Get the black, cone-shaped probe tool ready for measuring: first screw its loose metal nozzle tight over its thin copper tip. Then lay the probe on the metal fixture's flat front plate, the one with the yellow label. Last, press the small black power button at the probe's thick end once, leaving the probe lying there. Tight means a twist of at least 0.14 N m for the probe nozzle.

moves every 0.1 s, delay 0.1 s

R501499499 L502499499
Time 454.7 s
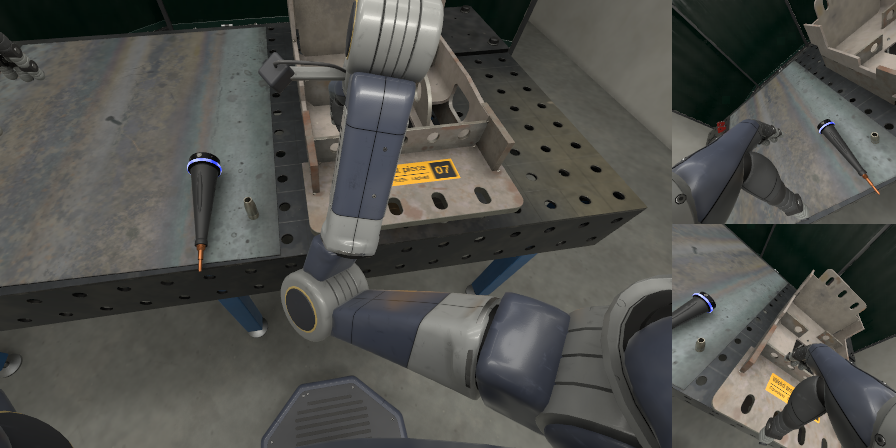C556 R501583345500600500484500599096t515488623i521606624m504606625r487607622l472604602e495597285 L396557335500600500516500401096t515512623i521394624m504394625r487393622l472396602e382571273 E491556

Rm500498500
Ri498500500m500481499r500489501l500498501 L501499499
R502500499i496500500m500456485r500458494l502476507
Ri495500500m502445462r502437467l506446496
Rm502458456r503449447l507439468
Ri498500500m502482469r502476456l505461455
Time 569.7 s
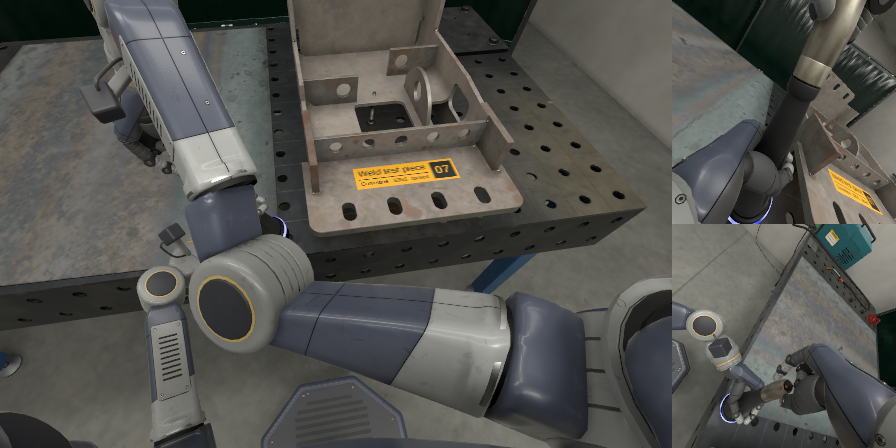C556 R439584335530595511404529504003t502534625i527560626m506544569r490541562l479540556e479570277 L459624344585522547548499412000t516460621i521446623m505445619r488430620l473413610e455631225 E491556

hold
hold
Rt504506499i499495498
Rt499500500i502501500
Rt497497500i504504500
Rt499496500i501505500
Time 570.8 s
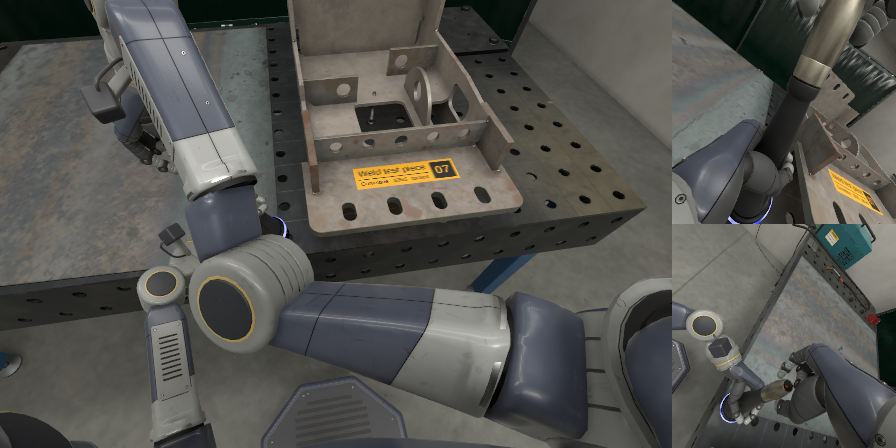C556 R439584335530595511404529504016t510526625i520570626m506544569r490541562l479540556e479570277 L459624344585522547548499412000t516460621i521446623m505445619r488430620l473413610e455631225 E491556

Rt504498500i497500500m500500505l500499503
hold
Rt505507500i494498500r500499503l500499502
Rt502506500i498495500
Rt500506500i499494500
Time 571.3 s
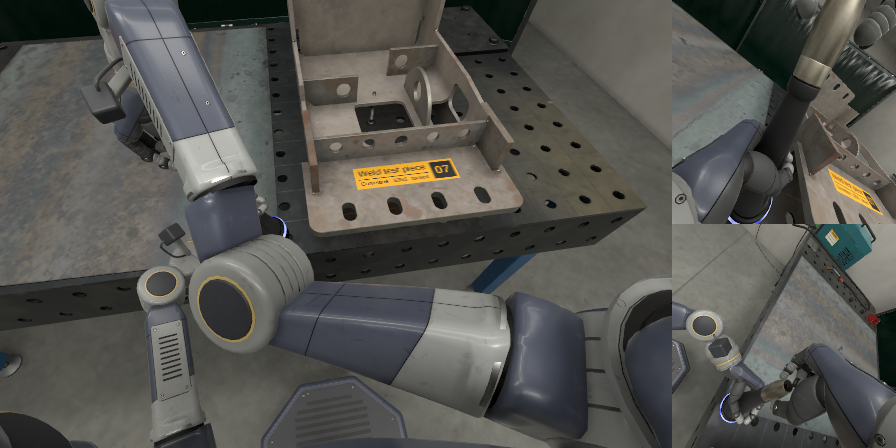C556 R439584335530595511404529504016t514525625i516569626m506544574r490541565l479539559e479570277 L459624344585522547548499412000t516460621i521446623m505445619r488430620l473413610e455631225 E491556

Rt500500499
Rt501506498i501495498r500500499
Rt501511497i501491497m500500497r500500497l500500498
Rl501500497
Rm500500497r500500497
Rm500500497r500500497l501501497
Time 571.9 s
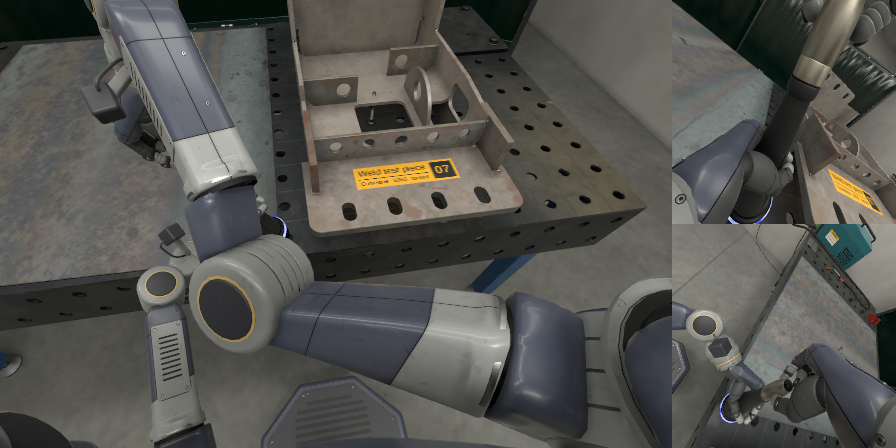C556 R439584335530595511404529504010t515530624i515566625m506544572r490540564l479539558e479570277 L459624344585522547548499413000t516460621i521446623m505445619r488430620l473413610e455631225 E491556

Rm500500497r500500497
Rm500500497r500500497l500500498
Rm500500497r500500497l500500498
hold
Rm500500497r500501497l500501498
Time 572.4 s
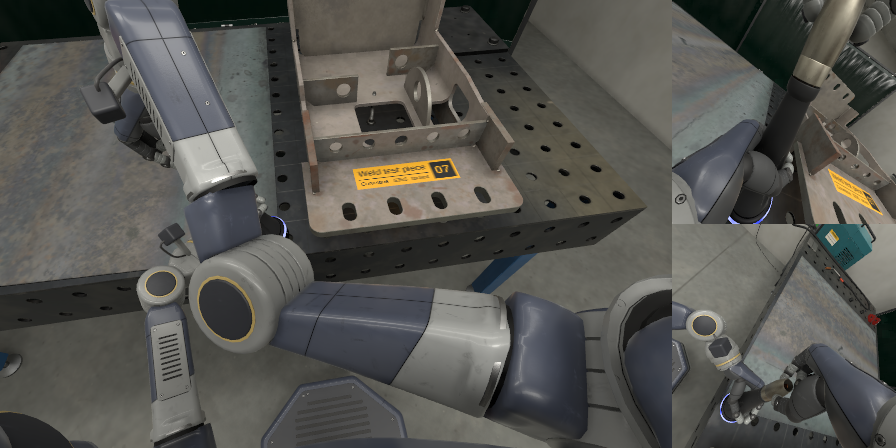C556 R439584335530595511404529504010t515530624i515566625m506544567r491540560l479539554e479570277 L459624344585522547548499412000t516460621i521446623m505445619r488430620l473413610e455631225 E491556

hold
Rm500500497l500501498
Rm500501498r499501499
hold
hold
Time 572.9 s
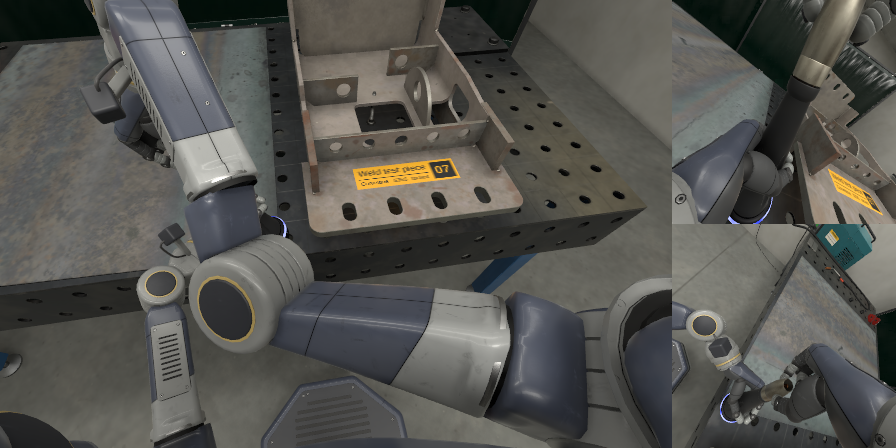C556 R439584335530595511404529504011t515530624i515566625m507545563r490541557l478541551e479570277 L459624344585522547548499412000t516460621i521446623m505445619r488430620l473413610e455631225 E491556

Rr500502499l500501499
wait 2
Rt501504499i501496499m500500501r500499501l500499501
Rt500496500i500504500m500500502r500498503l500499502
Rt498495500i501504500m500500503l501499503
Rt493497500i507503500m500500503r500499503
Rt487502500i512498500l501500502
Rt485507500i514494500m500500502r500500502
